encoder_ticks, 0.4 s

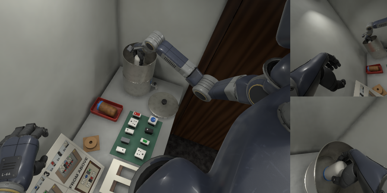R joints 17 44 -33 70 4 -76 31, 647 -211 944, 0 0 -100, 96 -28 0, 43, tips 15 18 124, 22 74 126, 4 77 126, -12 70 121, -27 71 109. L joints 70 37 -4 119 88 -111 -26, 355 342 1184, 44 -25 -86, -74 43 -51, 43, tips 15 -18 124, 21 -76 125, 4 -76 125, -13 -77 122, -27 -79 110. Torso joints 652. Base. Camera 100 284 1638, 40 -43 -81, -64 -76 9
2239,2545,1677,2847,2096,1187,2398,43,15,18,124,22,74,126,4,77,126,-12,70,121,-27,71,109,2848,2474,2004,3404,3052,782,1758,43,15,-18,124,21,-76,125,4,-76,125,-13,-77,122,-27,-79,110,652,0,0,2048

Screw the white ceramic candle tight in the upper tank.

2170,2569,1694,2796,1977,1110,2625,28,17,56,111,21,52,120,5,62,122,-12,66,120,-27,71,109,2848,2475,2005,3404,3053,782,1758,43,15,-18,124,21,-76,125,4,-76,125,-13,-77,122,-27,-79,110,652,0,0,2048
